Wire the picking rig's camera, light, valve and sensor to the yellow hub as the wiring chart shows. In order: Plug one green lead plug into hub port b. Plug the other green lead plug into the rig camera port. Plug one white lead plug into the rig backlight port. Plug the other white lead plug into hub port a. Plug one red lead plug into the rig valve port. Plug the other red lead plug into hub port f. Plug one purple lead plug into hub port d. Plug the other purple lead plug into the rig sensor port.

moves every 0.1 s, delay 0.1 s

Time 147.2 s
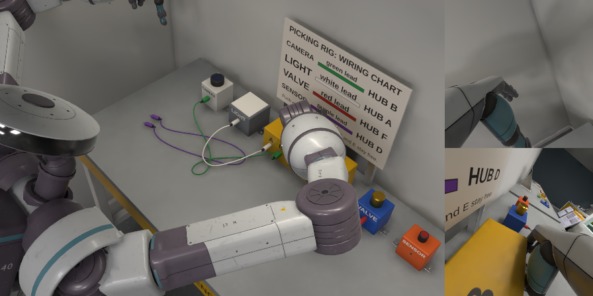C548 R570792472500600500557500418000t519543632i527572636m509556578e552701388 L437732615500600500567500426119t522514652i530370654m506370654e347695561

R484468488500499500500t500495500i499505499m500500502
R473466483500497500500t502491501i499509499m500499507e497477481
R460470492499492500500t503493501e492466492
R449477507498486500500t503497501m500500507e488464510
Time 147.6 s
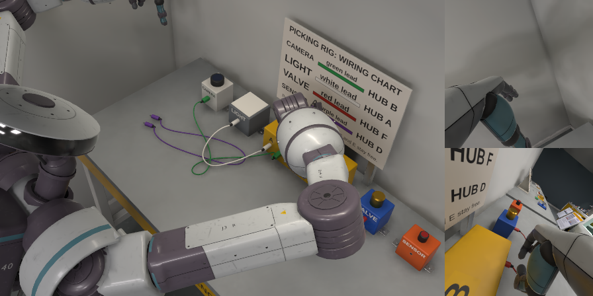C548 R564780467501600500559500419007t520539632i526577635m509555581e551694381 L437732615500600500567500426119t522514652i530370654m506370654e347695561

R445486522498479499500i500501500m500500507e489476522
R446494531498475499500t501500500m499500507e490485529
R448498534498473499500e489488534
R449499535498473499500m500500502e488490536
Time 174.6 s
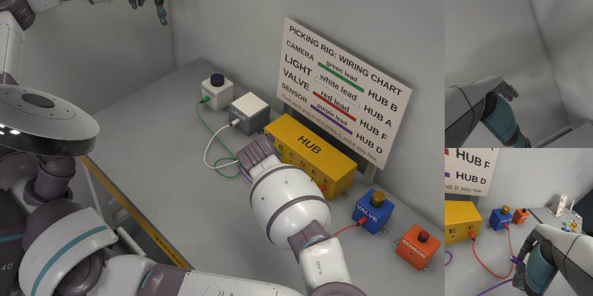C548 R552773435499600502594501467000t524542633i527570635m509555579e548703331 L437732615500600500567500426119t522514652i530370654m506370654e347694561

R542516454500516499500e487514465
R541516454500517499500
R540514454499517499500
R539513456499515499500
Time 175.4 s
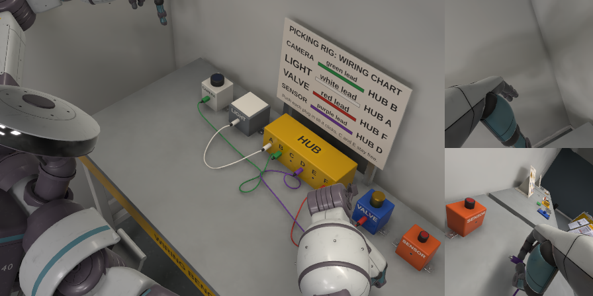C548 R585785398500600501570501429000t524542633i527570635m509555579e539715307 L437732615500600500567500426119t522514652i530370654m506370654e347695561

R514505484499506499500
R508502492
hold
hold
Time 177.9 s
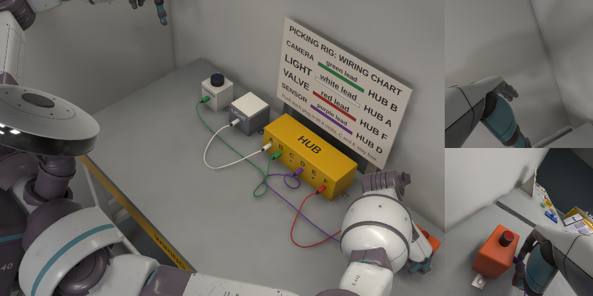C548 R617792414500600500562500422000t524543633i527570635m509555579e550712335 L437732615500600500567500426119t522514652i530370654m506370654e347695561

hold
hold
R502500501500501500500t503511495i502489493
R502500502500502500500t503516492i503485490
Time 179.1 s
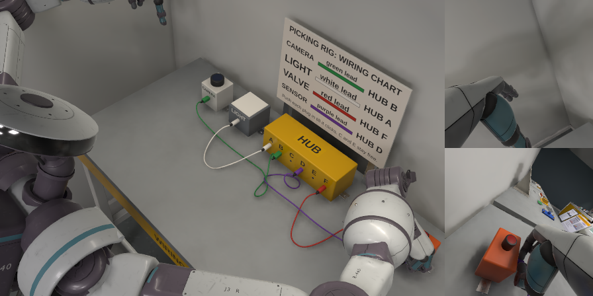C548 R619792415500600500556500417000t521544632i527570636m509555579e551712339 L437732615500600500567500426119t522514652i530370654m506370654e347695561

R506501506
R505501505
R506501505t505516492
R507502506
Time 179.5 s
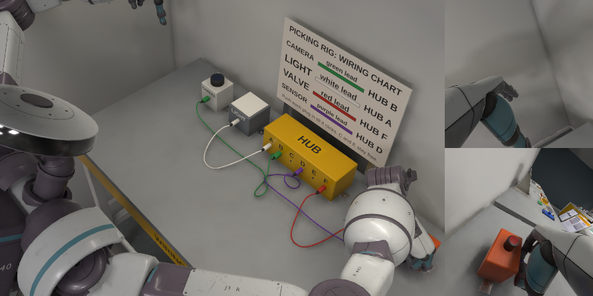C548 R620792416500600500556500417000t521544632i527570636m509555579e552712340 L437732615500600500567500426119t522514652i530370654m506370654e347695561

hold
R505501505
R504501504
hold
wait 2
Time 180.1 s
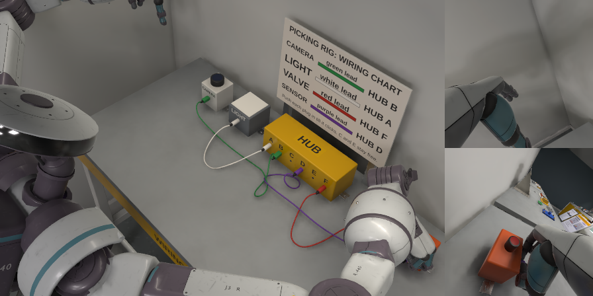C548 R620792416501600500556500417000t519545632i527570636m509555579e552712340 L437732615500600500567500426119t522514652i530370654m506370654e347695561

R503501503t504508496i502491495
R502501502t499500500i500499500
R501501502t500499500i500501500
R501500502
R499492499t501499500e499494499
R495482494t501499500i500500499e497491492
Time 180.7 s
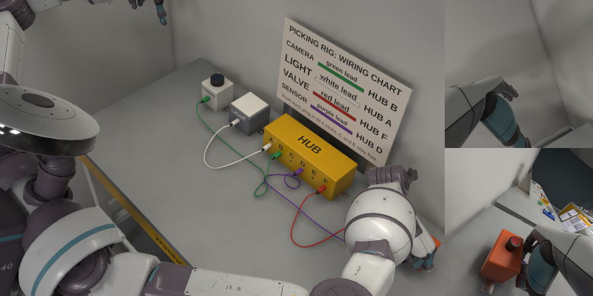C548 R620792417500600500556500417000t518543632i527572636m509555579e552712340 L437732615500600500567500426119t522514652i530370654m506370654e347695561

R487474484t500495500i499505499m500500501e493491478
R480471474500498500500t503492501i499509500m500499506
R477470468500495500500t504493501i499508500m500500507
R475472466500491501500t504497501m500500507
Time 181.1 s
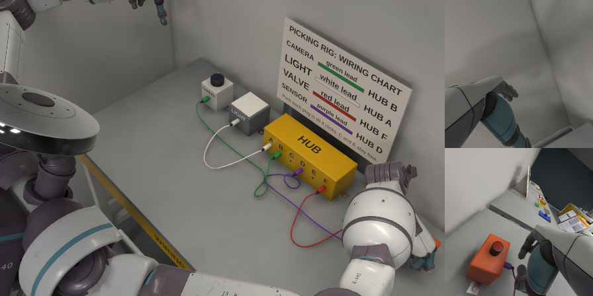C548 R615782411501600500557500418007t520539632i526577635m509555581e549709331 L437732615500600500567500426119t522514652i530370654m506370654e347694561

R474471465500489501500m500500507
R473471465499488501500t501500500m500499506
R473471465499488501500
R474472466500488501500m500500502
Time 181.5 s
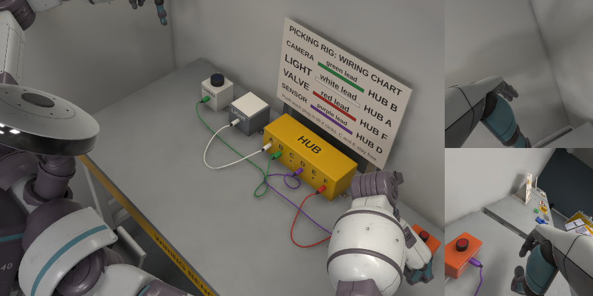C548 R604769396501600500569499428012t523536633i526581635m509554591e540711309 L437732615500600500567500426119t522514652i530370654m506370654e347694561

R475473466500489501500
R476474468500489501500
R479477472500491501500
R483482477499492501500
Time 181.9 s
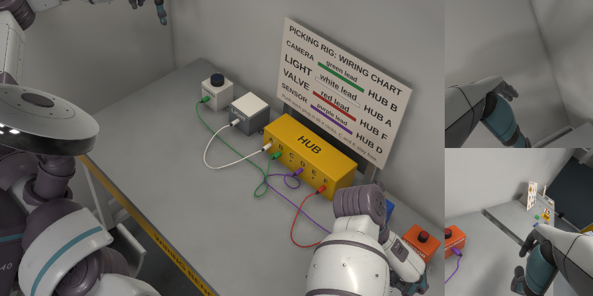C548 R594757381501600501581500441012t524535633i526581635m509554592e528717291 L437732615500600500567500426119t522514652i530370654m506370654e347694561

R487486483499494501500
R491490488500496501500
R495494494
hold
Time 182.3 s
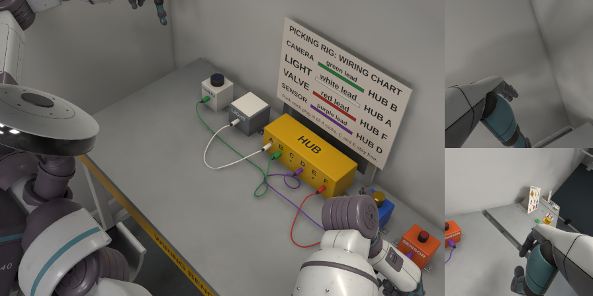C548 R587751374500600500586500449012t524535633i526581635m509554592e521722283 L437732615500600500567500426119t522514652i530370654m506370654e347694561

hold
hold
hold
hold
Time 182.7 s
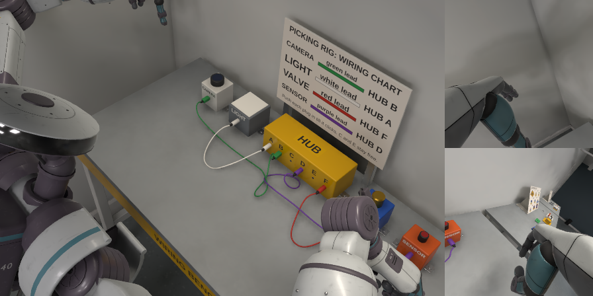C548 R587750373500600500586500449012t524535633i526581635m509554592e520722283 L437732615500600500567500426119t522514652i530370654m506370654e347694561

hold
hold
hold
hold
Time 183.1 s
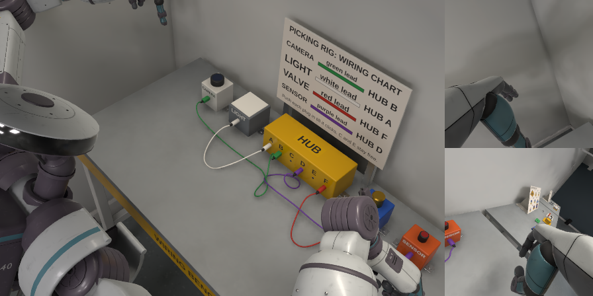C548 R587750373500600500586500449012t524535633i526581635m509554592e520722283 L437732615500600500567500426119t522514652i530370654m506370654e347694561

hold
hold
hold
hold
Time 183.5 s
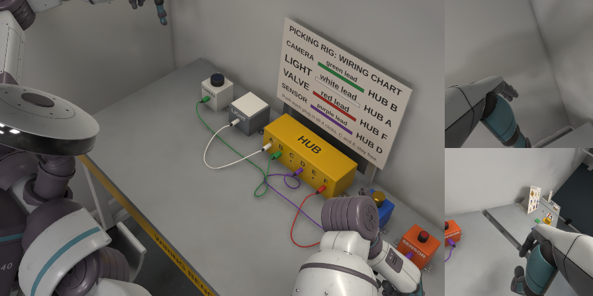C548 R587750373500600500586500449012t524535633i526581635m509554592e520722283 L437732615500600500567500426119t522514652i530370654m506370654e347694561

done
